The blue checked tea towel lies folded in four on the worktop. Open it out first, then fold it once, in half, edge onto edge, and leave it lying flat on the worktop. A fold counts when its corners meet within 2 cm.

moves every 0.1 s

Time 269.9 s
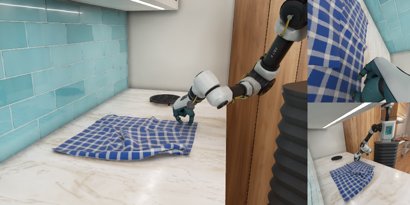C516 R533587497522591534416500553013t515528624i515569626m507543574r490540566l479539559e611549511

R517501482t501509498i502489497m500500497r500500497l501500497
R516501482t501502499i501496499m500500497r500500497
R514501483t500498501i500500501m500500497r500500497l501500497
R511500485t499495501i499503501m500500497l500501498
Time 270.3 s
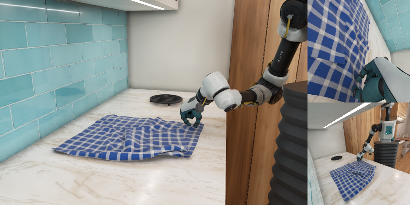C516 R539588491522591534416500554004t516534623i516563624m507543571r490540563l479539556e618555501

R509501488r500501499
R506501491m499500500l500500501
R504499493m499500502r500501501
R502490495499499500500t500497501i500499500m500500502r499500502l500500502
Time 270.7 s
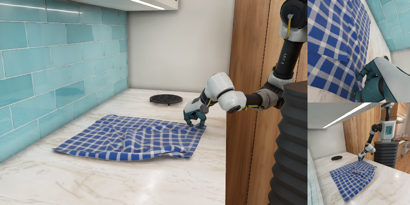C516 R542588487522591534416500554009t515531623i515567625m506543569r491541562l479539556e621558496

R498478496499498502500t500492501i500504500m500500502l500500502
R488469494497497504500t500489501i500508501m500501503r500500502
R478467490495496506500i500507500m500500502r500500502l500500502
R469471486494495506500m500500502r500500502
